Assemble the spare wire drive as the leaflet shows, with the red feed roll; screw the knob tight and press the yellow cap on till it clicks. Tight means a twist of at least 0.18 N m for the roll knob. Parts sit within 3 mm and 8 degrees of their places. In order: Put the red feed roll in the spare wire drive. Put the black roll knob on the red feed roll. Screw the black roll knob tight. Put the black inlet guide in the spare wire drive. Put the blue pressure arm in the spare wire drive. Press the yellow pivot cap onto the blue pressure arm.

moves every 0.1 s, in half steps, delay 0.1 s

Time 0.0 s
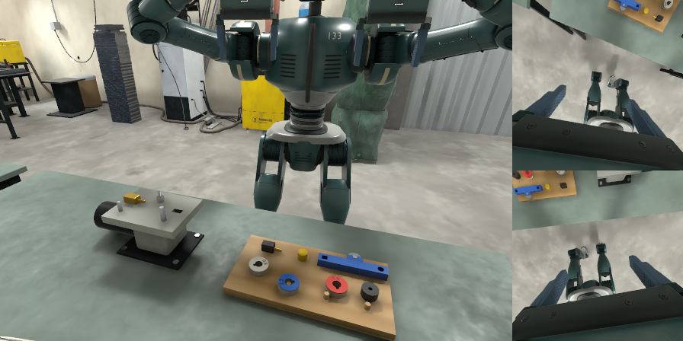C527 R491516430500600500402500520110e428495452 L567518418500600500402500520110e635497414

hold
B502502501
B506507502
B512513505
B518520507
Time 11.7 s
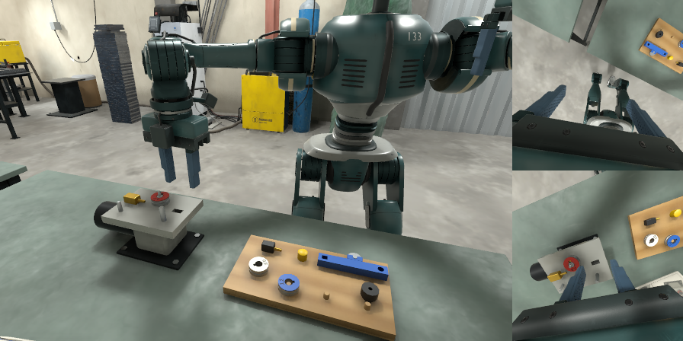C527 R463566369500600500592500460046e440514443 L608518380500600500401500510110e675497383

R622500450501478498500
R620502446501478498503
R620506446500478500500e546488403
R620510446498476499496
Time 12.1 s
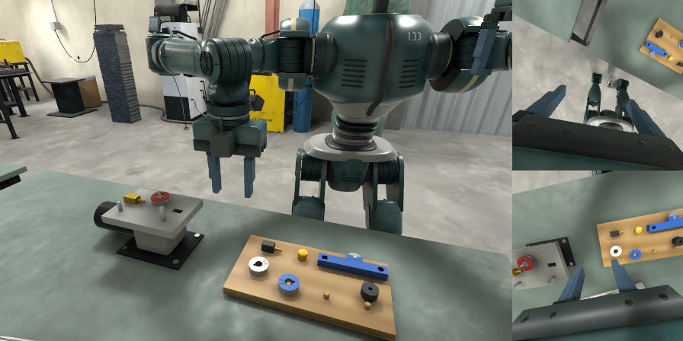C527 R488565358500600501597500475049e446512423 L608518380500600500401500510110e675497383

R620514446498476499500
R619518447500476500500
R617524449500478500500
R613528451498480499500
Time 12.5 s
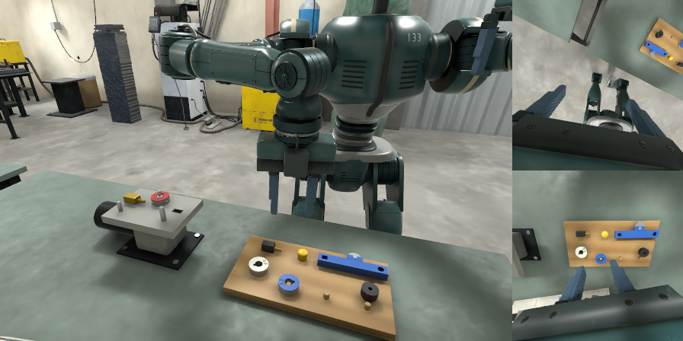C527 R513569347500600501600501492045e459511403 L608518380500600500401500510110e675497383

R612538452498480499500
R608550454498482499500
R591568459498486499500
R568578465498490499500
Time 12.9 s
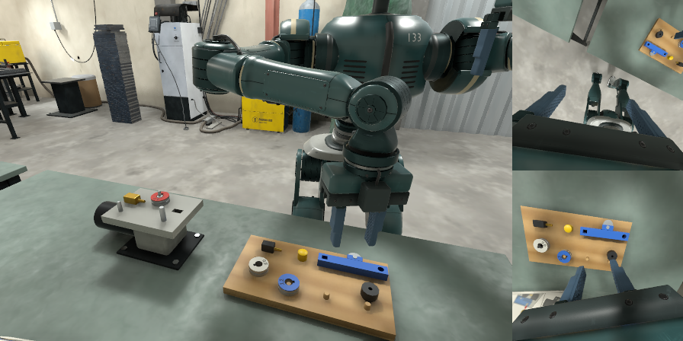C527 R536578337500600501600500506045e478515388 L608518380500600500401500510110e675497383

R536570478
R513550490
R500530497
R497518500
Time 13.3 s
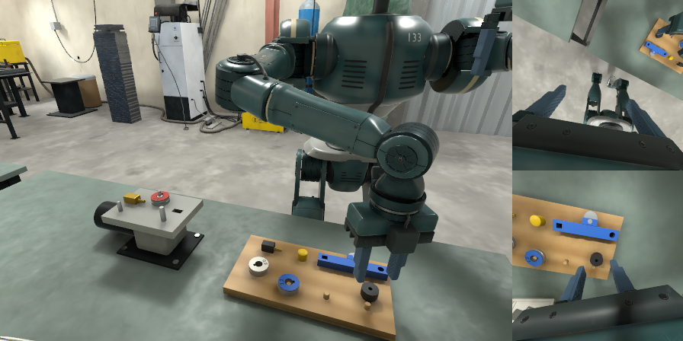C527 R543590334500600501600500509045e488522383 L608518380500600500401500510110e675497383

R497508500
hold
hold
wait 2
R499512502
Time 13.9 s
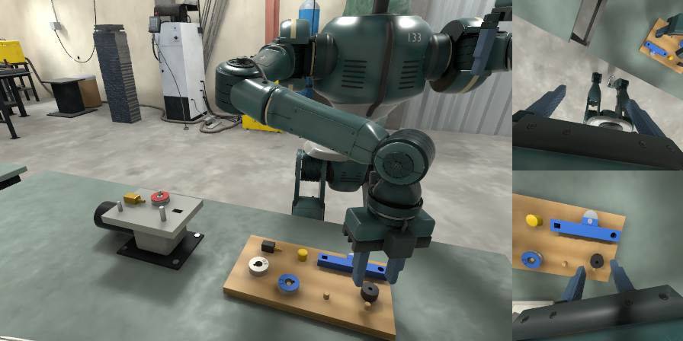C527 R543592334501600500600499509045e488523383 L608518380500600500401500510110e675497383

R497526503
R497536503
R497534500
R500526500
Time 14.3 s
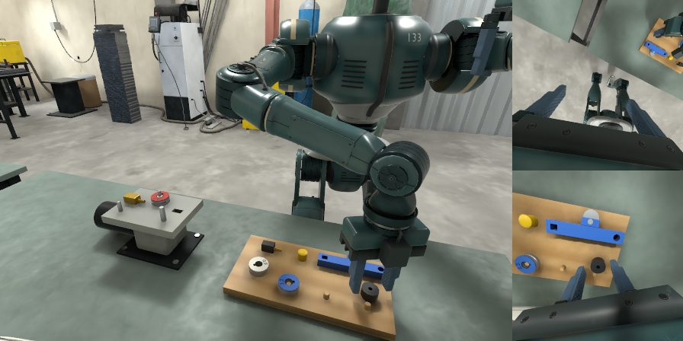C527 R542597334500600500600500509045e488525384 L608518380500600500401500510110e675498383

R500514500500500500460
R500504500500500500460
R500502500500500500461
R500500500
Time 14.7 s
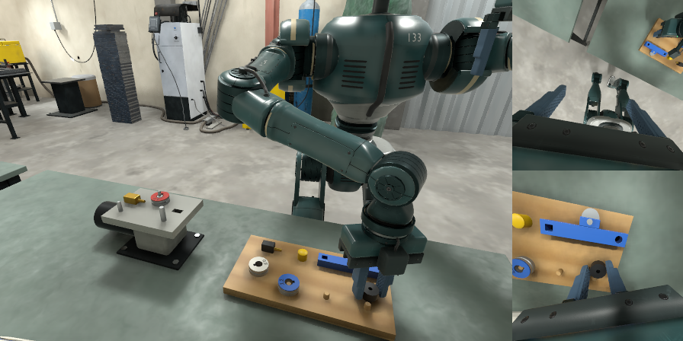C527 R542600334501600500600499509027e489527384 L608518380500600500401500510110e675497383

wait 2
R500496500
R500480500
R496458502500496500500e493472499
R475432511500480500500
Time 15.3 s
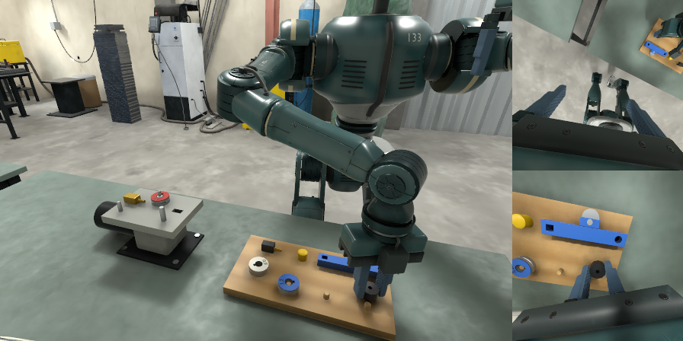C527 R542598334500600500600499509026e488527384 L608518380500600500401500510110e675498383

R451418525500460500500
R424424536500440500500
R412438541502426501500
R424458536502434501500
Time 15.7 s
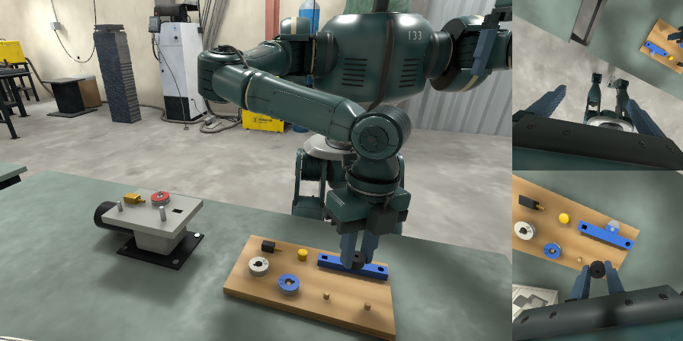C527 R533583338500600500594500534026e478518388 L608518380500600500401500510110e676497383

R448474525502452501500
R474490512503474500500
hold
hold
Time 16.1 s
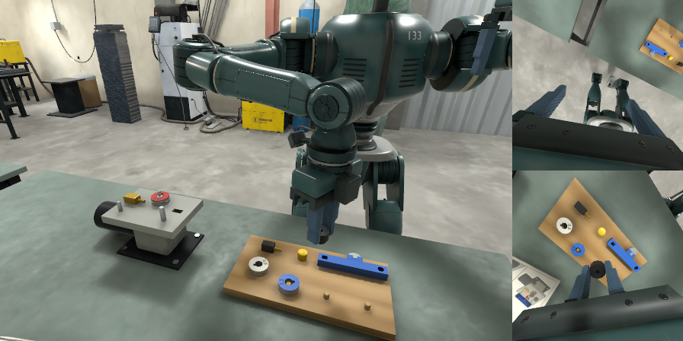C527 R521577344500600500576500565026e467515395 L608518380500600500401500510110e676497383

hold
R482494506499484502500
R462486515499464502500
R431474526498436499500
